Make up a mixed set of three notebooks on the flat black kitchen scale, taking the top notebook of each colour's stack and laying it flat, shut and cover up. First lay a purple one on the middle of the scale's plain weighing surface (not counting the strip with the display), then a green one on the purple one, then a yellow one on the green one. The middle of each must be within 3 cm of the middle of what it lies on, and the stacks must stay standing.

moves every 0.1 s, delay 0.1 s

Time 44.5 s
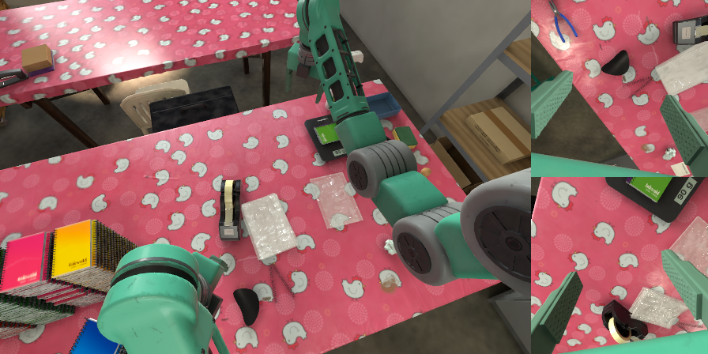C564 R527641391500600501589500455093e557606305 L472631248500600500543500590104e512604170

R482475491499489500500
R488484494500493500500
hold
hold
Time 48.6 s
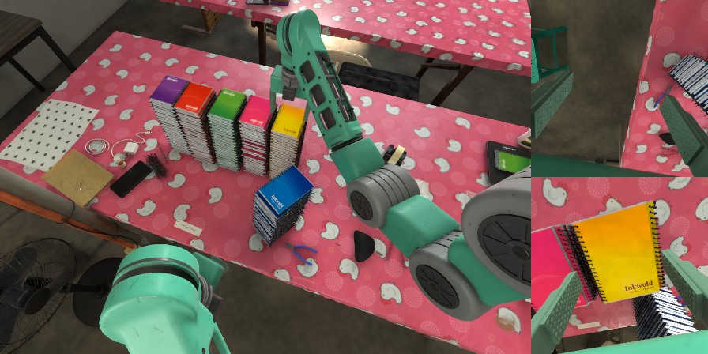C564 R517646373500600500595500469093e556610292 L472632248500600500543500590104e512605170

R500514500
R500509500
R500504500
hold
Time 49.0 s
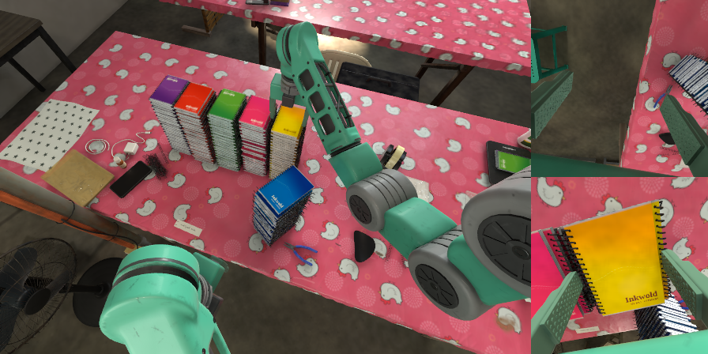C564 R517651373500600500595500469093e557613291 L472632248500600500543500590104e512605170

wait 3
R501500500
hold
R502500501
hold
hold
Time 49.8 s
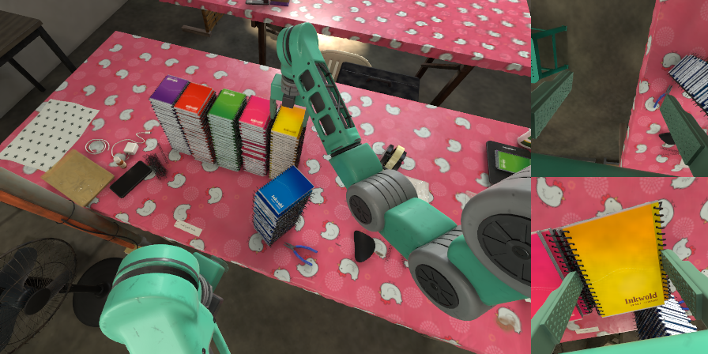C564 R518651373500600500595500469093e557613291 L472632248500600500543500590104e512605170

hold
R499500499500500500488
hold
R500500500
hold
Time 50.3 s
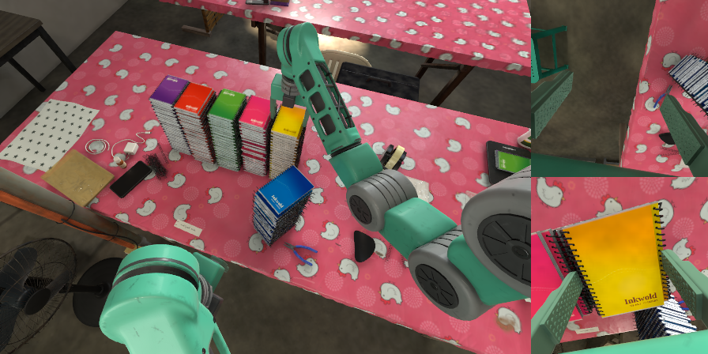C564 R518651373500600500595500469093e557613291 L472632248500600500543500590104e512605170

hold
hold
hold
hold
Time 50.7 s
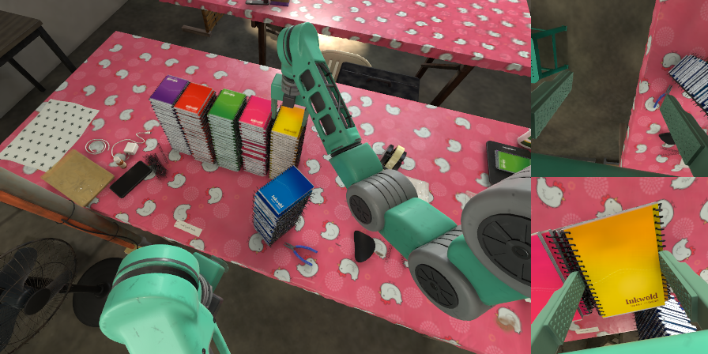C564 R518651374500600500595500469087e557613291 L472632248500600500543500590104e512605170

hold
hold
R500494500
R500488500
R500479500
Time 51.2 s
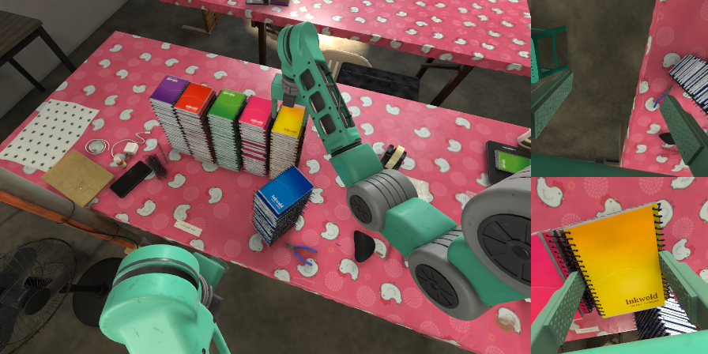C564 R518650374500600500595500469086e557613291 L472632248500600500543500590104e512605170

R500473500
R499468500
R499468500
R500473500
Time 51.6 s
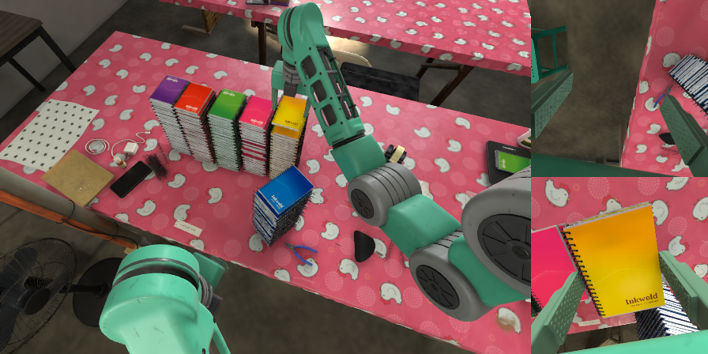C564 R518640374500600500595500469086e556608292 L472632248500600500543500590104e512605170

R500479500
R500489500
R500495500
hold
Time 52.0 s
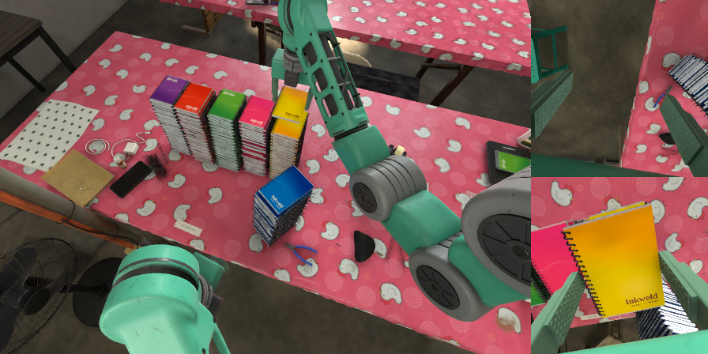C564 R518633373500600500595500469086e556603293 L472632248500600500543500590104e512605170

hold
hold
B499498497
B495493488
B489485475
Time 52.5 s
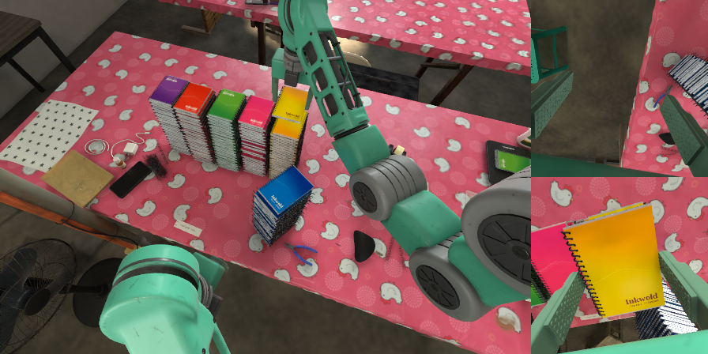C564 R518633373500600500595500469086e555603293 L472632248500600500543500590104e512605170

B483477461
R503499502499500501500 B478471449
R501500501 B473465438
B469461431
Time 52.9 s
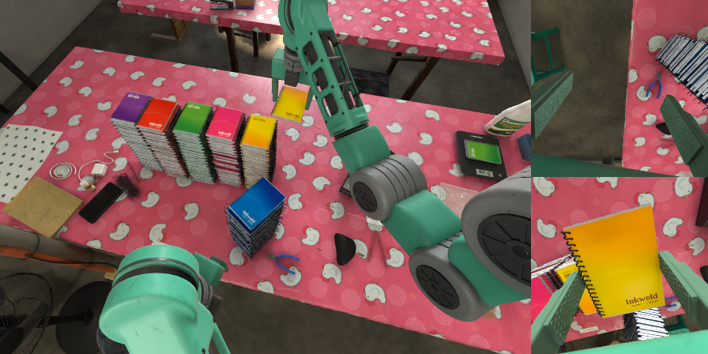C564 R518633374500600500595500469086e552603293 L472632248500600500543500590104e511605168

B466458425
B464456421
B463455419
B464455420
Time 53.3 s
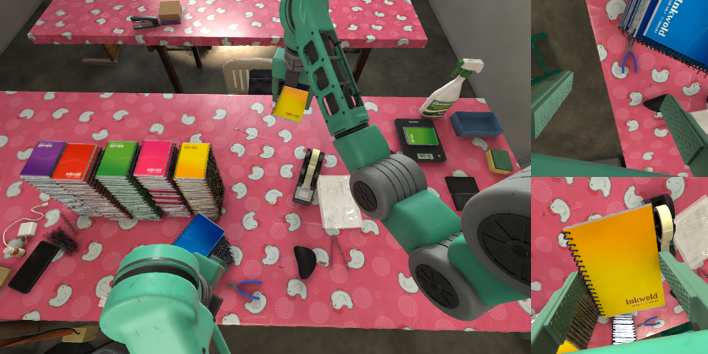C564 R518633374499600499595501469086e551603292 L472632248500600500543500590104e511605168

R500500499500500499500 B467458424
B470461431
B473466439
B478472450
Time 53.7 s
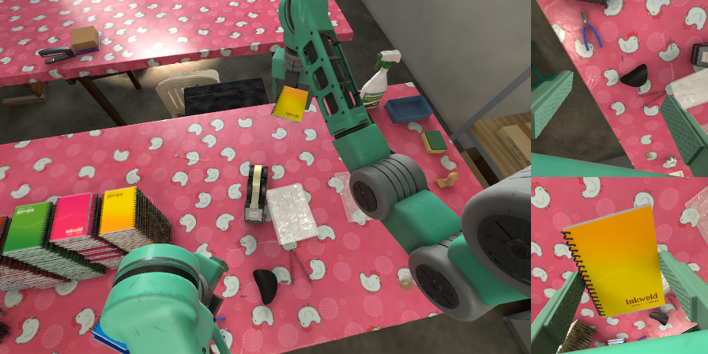C564 R518633374500600499595500469086e552603293 L472632248500600500543500590104e511605168

B484479462
B490486475
B496493489
hold
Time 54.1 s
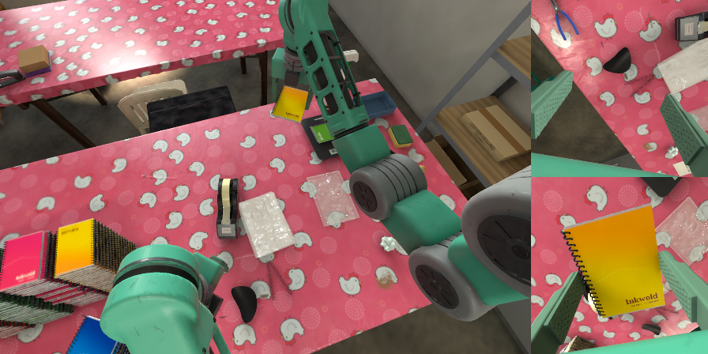C564 R518632374500600499595500469086e555603293 L472632248500600500543500590104e512605170

hold
hold
hold
hold
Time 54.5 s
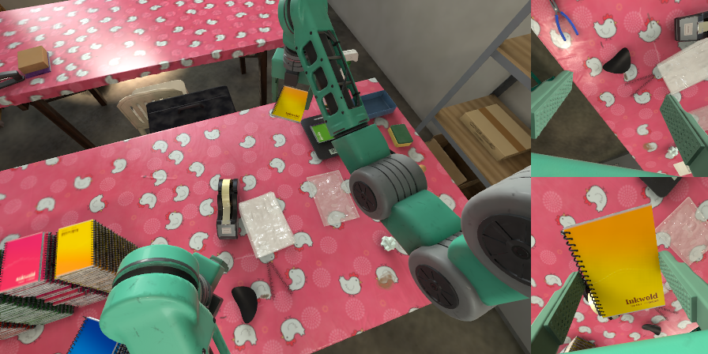C564 R518633373500600499595500469086e556602294 L472632248500600500543500590104e512605170

hold
R506508505500504500500
R512518511500508500500e503507503
R520529517500512500500e505511505
R524534521500515500500
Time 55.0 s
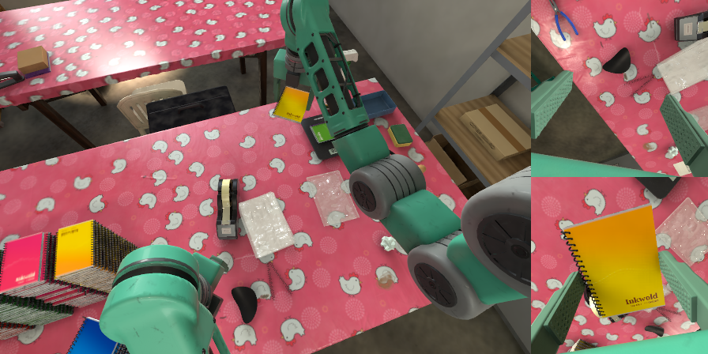C564 R520636375500600499593500464086e556604294 L472632248500600500543500590104e512605170

R529540523501518500500
R532542525501519500500
R535545525501520500500
R536545524501520500500
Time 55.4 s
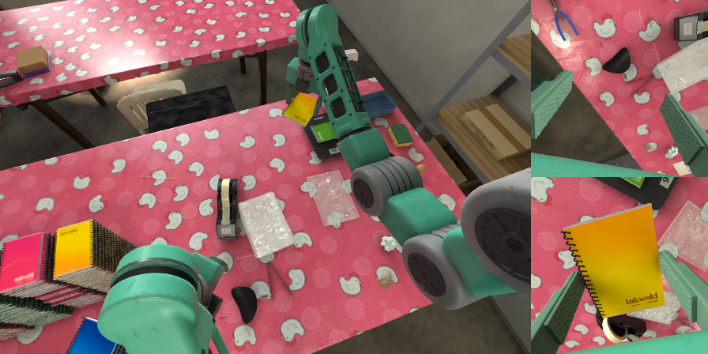C564 R530649384500600499583500445086e559610297 L472631248500600500543500590104e512604170

R536544523501520500500
R537545521501520500500
R538544520501520499500
R539544519501520499500
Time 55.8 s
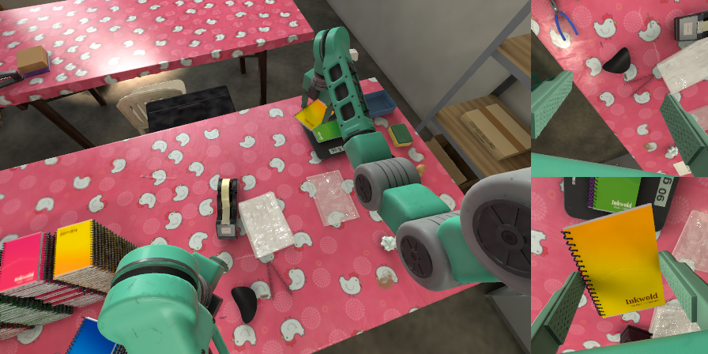C564 R544667393500600499566500425086e563615301 L472631248500600500543500590104e512605170

R540545518501520500500
R539545517501519500500
R533544513501517500500
R525544510501514500500
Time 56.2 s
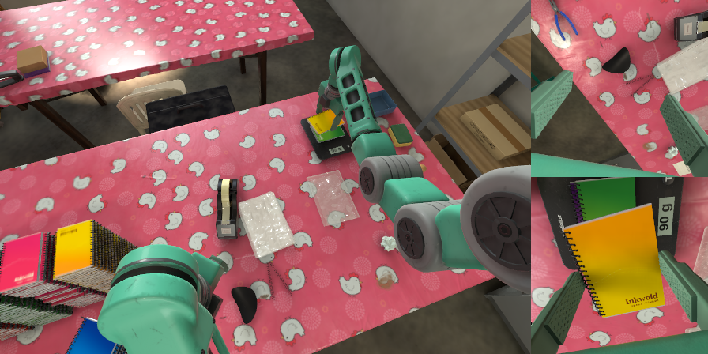C564 R558684399500600499544499410086e567617306 L472631248500600500543500590104e512605170

R516540506501509500500
R509533503
R504522501501501499500
R501513500
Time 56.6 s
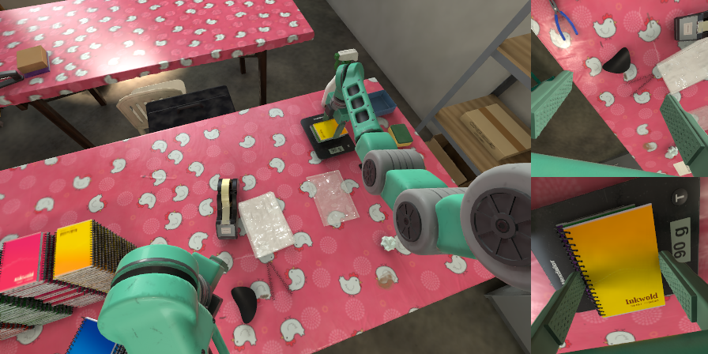C564 R566699402500600500532500405086e569618310 L472631248500600500543500590104e512605170

hold
hold
hold
hold
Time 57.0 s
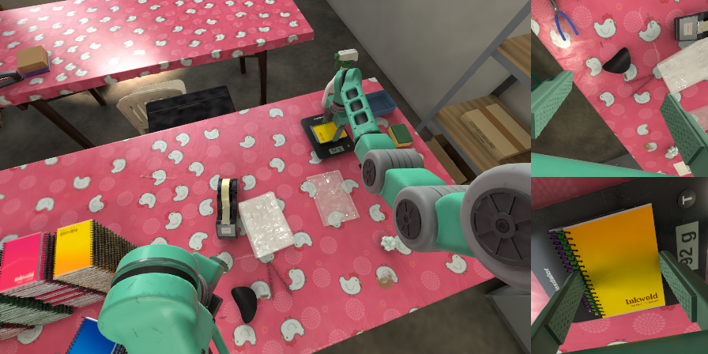C564 R566702402500600500532500405086e569618310 L472631248500600500543500590104e512604170

hold
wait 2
R499500500
hold
hold
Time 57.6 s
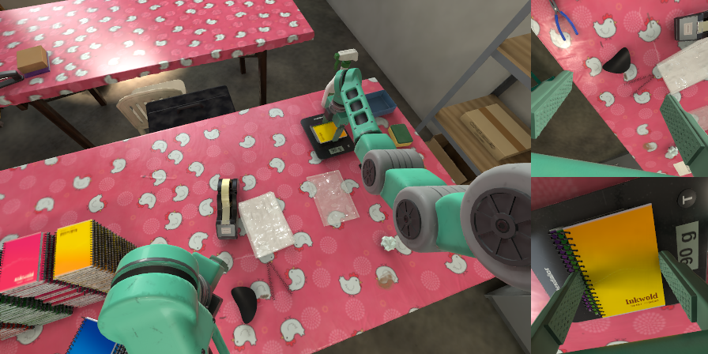C564 R566702402500600500532500405086e569618310 L472631248500600500543500590104e512604170

hold
R500500501500500500514
R500500501500500500507
R500499500
hold
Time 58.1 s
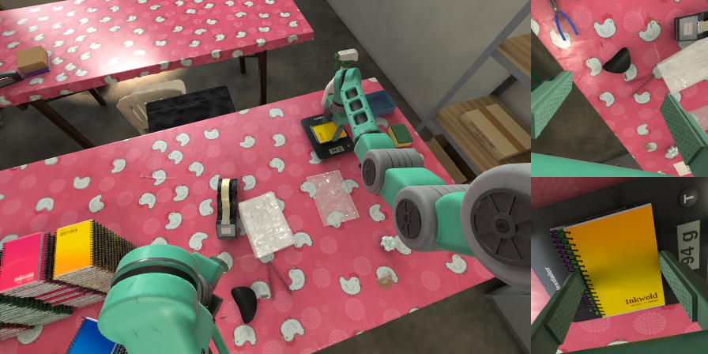C564 R566702402500600500532500405090e569618310 L472631248500600500543500590104e512604170

hold
hold
hold
hold
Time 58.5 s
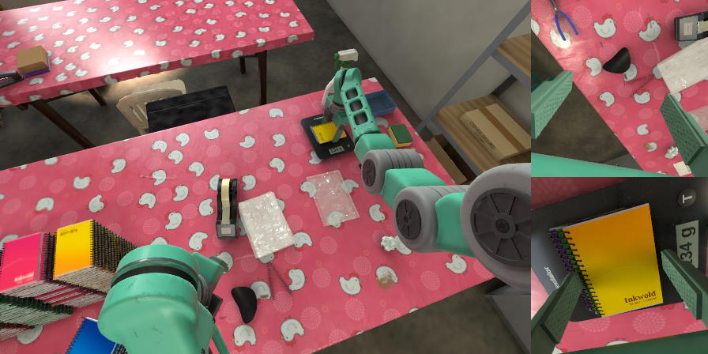C564 R566702402500600500532500405093e569618310 L472631248500600500543500590104e512604170

R500498500
R500494500
R500488500
R500478497
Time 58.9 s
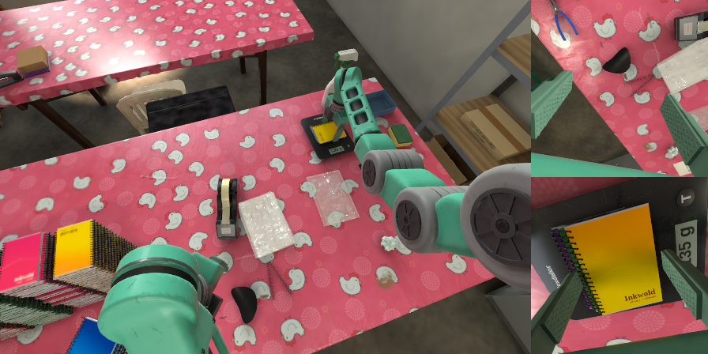C564 R566701402500600500532500405093e569618310 L472631248500600500543500590104e512604170

R500468492
R500458482
R501453471
R501453460
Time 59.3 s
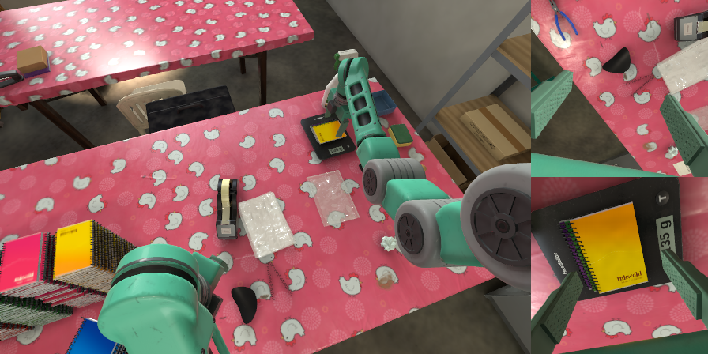C564 R566687398500600501532501405093e569619304 L472631248500600500543500590104e512604170

R501457456
R501461457498500501500
R501466462
R501474470
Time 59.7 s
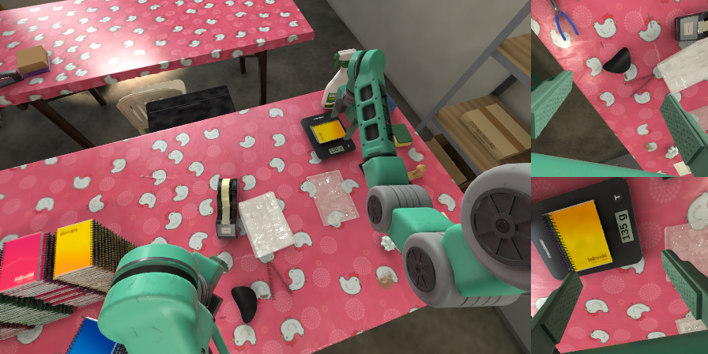C564 R566671382500600501532501405093e569622290 L472631248500600500543500590104e512604170

R501481478
R500490487
hold
R500500499
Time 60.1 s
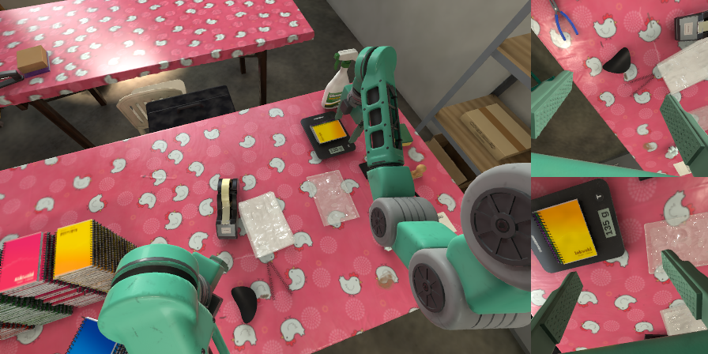C564 R567665375499600500532500405093e570621283 L472631248500600500543500590104e512604170

hold
hold
hold
hold
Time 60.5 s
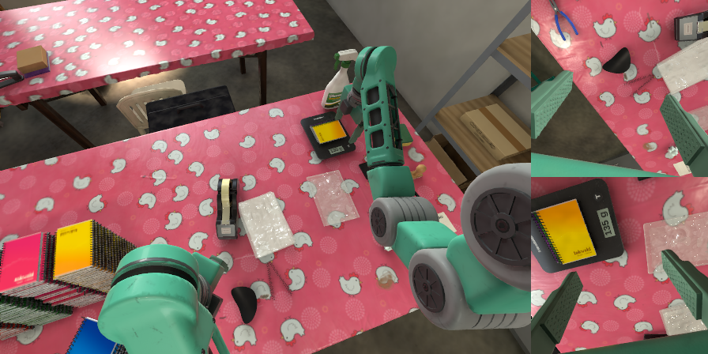C564 R567665375499600500532500405093e570621283 L472631248500600500543500590104e512604170

hold
hold
hold
hold
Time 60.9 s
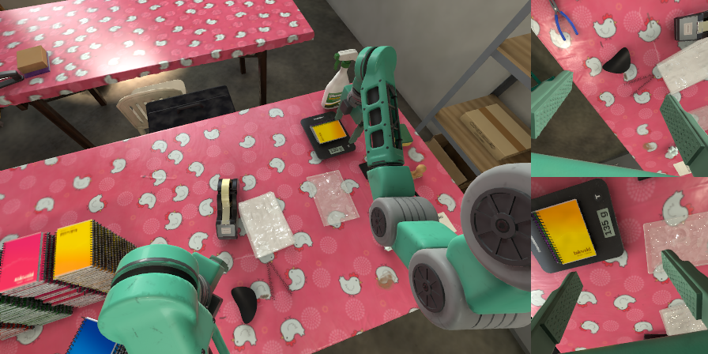C564 R567665375499600500532500405093e570621283 L472631248500600500543500590104e512604170

hold
hold
hold
hold
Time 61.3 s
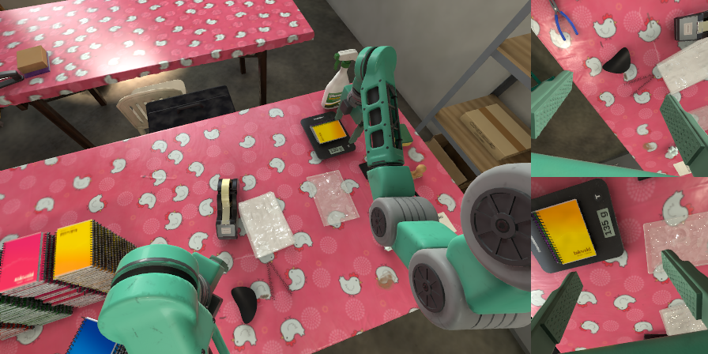C564 R567665375499600500532500405093e570621283 L472631248500600500543500590104e512604170

done
